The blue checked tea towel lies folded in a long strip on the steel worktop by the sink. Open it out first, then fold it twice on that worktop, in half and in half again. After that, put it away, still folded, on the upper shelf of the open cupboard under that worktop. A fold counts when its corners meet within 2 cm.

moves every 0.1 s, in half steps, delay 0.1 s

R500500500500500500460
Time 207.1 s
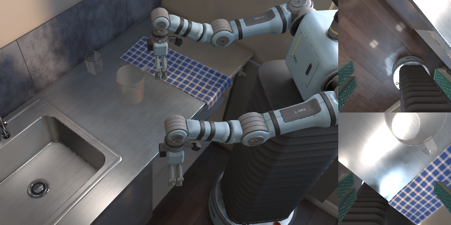C551 R499740503500600500488500599120e556701510 L512757398500600500488500599120e571709405

R504510505492504496460
R508528512480508490460
R510536518470512486460
R512534517468516485460
R512526517467518487460
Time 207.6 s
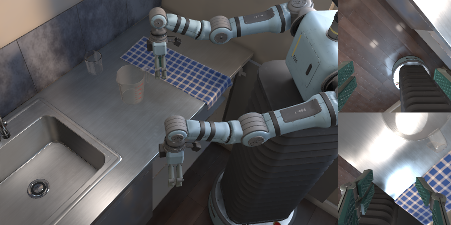C551 R501746505507599485495515599061e556702515 L512757398500600500488500599120e571709405

R511516515467520489500
R511510515469520489500
R514508517469520489500
R520514517470520486500
R527524519474520483500
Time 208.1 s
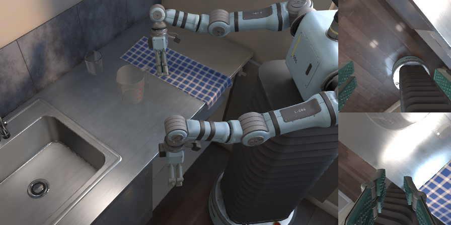C551 R504750509512589457515541590030e556703527 L512757398500600500488500599120e571709405

R534536523475522481500
R539540523479522479500
R546554525486524481500
R551568528497522484500
R551576528513518489500
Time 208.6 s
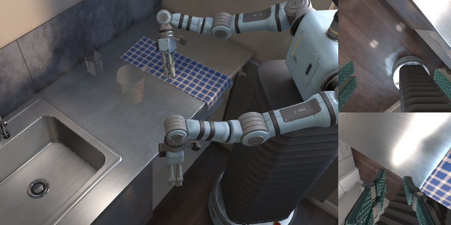C551 R514761516515578439540551576031e563713537 L512757398500600500488500599120e571709405

R546570525527512498500
R535560518534506502500
R526550511537504503500
R519544507537504505500
R518540505536506508500
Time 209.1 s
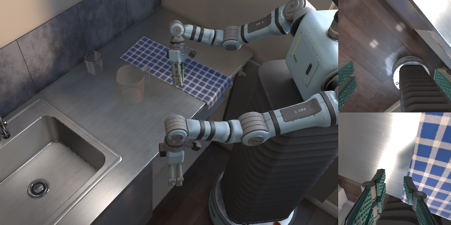C551 R523777521510591461548530582031e576731540 L512757398500600500488500599120e571709405

R518538505536508508500
R520534504535510506500
R520530504535512506500
R522526504533512506500
R518518503525510505500
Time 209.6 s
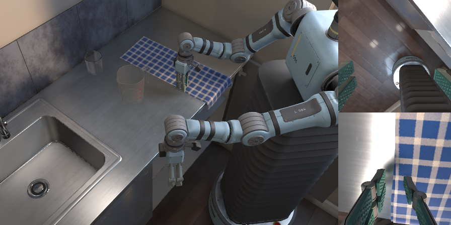C551 R528786522501600491554507584031e585741532 L512757398500600500488500599120e571709405

R509508501513506502500
hold
hold
hold
R500494500
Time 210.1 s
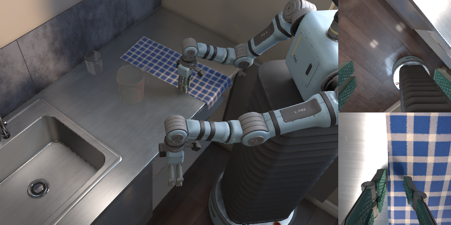C551 R530788522500600500557500582031e588744527 L512757398500600500488500599120e571709405

R502490499500498500500
R512492498
R522498497499496498500
R516504499
R506508500
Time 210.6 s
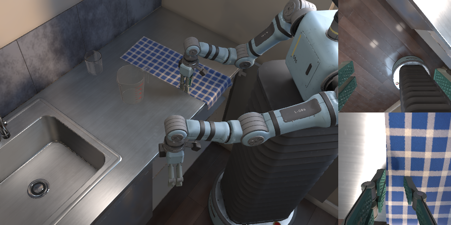C551 R532787522500600500556500583030e590745528 L512757398500600500488500599120e571709405

R502506499
hold
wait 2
R500500500
R500502500503502501500
R500504500
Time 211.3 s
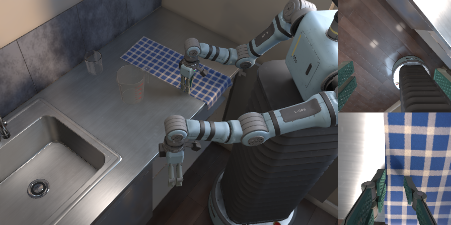C551 R533788522500600500555500583031e590746528 L512757398500600500488500599120e571709405

R500504500
R500504500
R500506500
R502506499
R502506499
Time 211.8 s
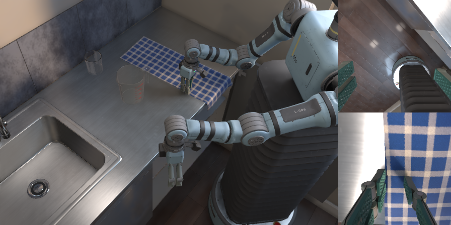C551 R533789522500600501556500583030e591746527 L512757398500600500488500599120e571709405

R500500500
hold
hold
hold
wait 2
R501502502
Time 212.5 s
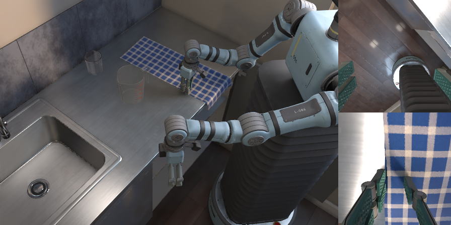C551 R533789522500600501556500583031e591746527 L512757398500600500488500599120e571709405

R501504502500500500505
R503504503
R504504505500500500507
R504504507
R504504507498500501505
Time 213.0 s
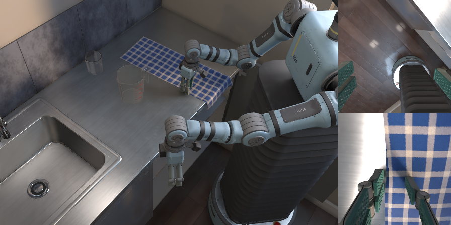C551 R533789522500600501556499583040e591746527 L512757398500600500488500599120e571709405

R504504507
R506504506500500500505
R506504506
R504502507500500500505
R504502507
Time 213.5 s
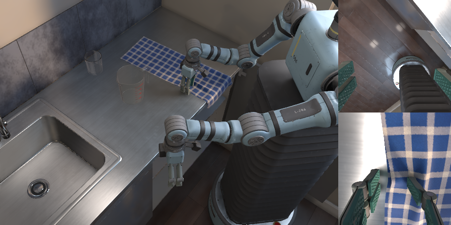C551 R534790524500600501556500583050e592747529 L512757398500600500488500599120e571709405

R504504507
hold
hold
hold
hold
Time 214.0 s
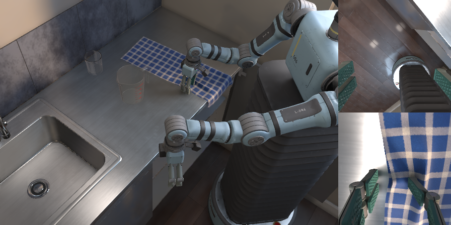C551 R535790525500600500556500583055e593747530 L512757398500600500488500599120e571709405

hold
R501500502495500504500
R503498503489500506493
R503498501489500506500
R499498498491500505488
R496500495
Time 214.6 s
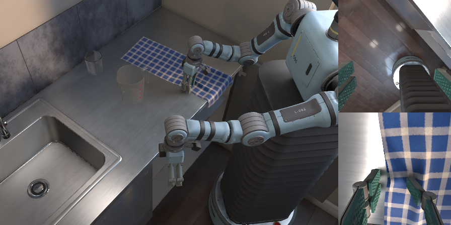C551 R535789525496600495556506583046e595747534 L512757398500600500488500599120e571709405

R496502493496500501494
R496502493
R496502493496500501495
R496504493497500503500
R496504495497500503497
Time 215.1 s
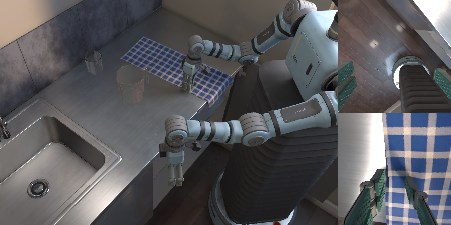C551 R534789524495600492556509582034e595747534 L512757398500600500488500599120e571709405

R496504495
R496504495496500501500
hold
R497504499500500500500
R497498497511498494500
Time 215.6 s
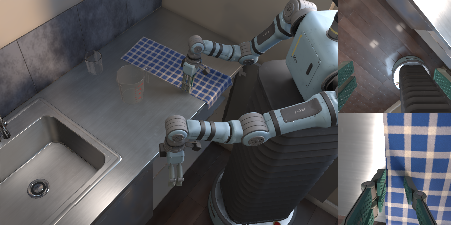C551 R534789523494599491556511582030e595747534 L512757398500600500488500599120e571709405

R496492493517498488500
R496492493513500489500
hold
hold
hold
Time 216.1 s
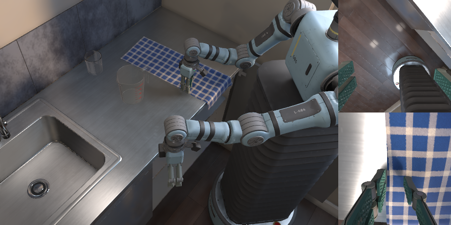C551 R533788522501600500556500583030e591746528 L512757398500600500488500599120e571709405

hold
hold
hold
R499500498
hold
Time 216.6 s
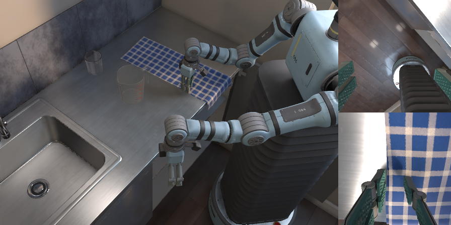C551 R533787522500600500556500583030e591746528 L512757398500600500488500599120e571709405

R503500501504500499500
R504500505506502498500
hold
R503500501502500499500
R502502499
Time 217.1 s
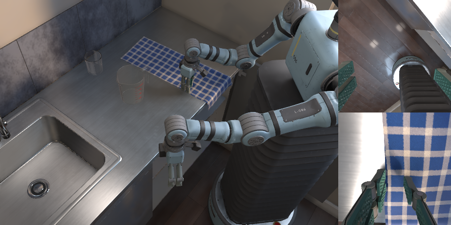C551 R533788523501600502557498582030e590746527 L512757398500600500488500599120e571709405

R500504500
R500506500
R500506500
R501506502
R500506500
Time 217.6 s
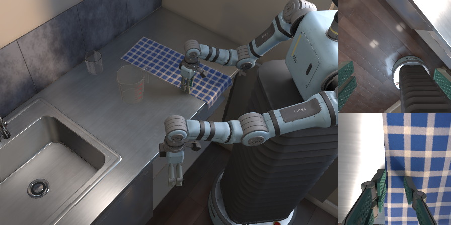C551 R533789523501600503556497583030e591746526 L512757398500600500488500599120e571709405

R500506500
R500500500
hold
hold
hold
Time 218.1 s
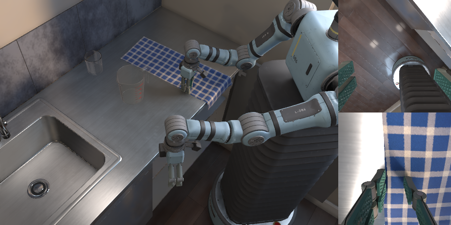C551 R533789523501600503556497583030e591746526 L512757398500600500488500599120e571709405

hold
hold
R500502500
R500504500
hold
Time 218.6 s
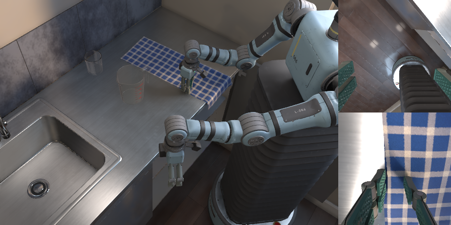C551 R533789523501600503556497583030e591746526 L512757398500600500488500599120e571709405

hold
hold
hold
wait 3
R501498502
R501494502
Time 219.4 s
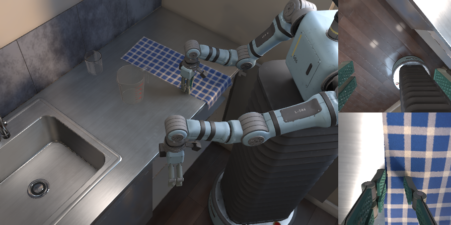C551 R533789523501600502556497583030e591746526 L512757398500600500488500599120e571709405

hold
R501498502502500499500
R503502501
R502504499
R502506499
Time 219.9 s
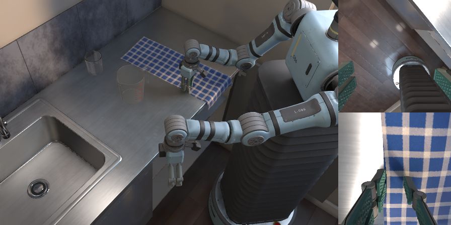C551 R533789523501600503556496583030e591746527 L512757398500600500488500599120e571709405

R500506500
hold
R500504500499500498504
R503504501
R503504503500500500507
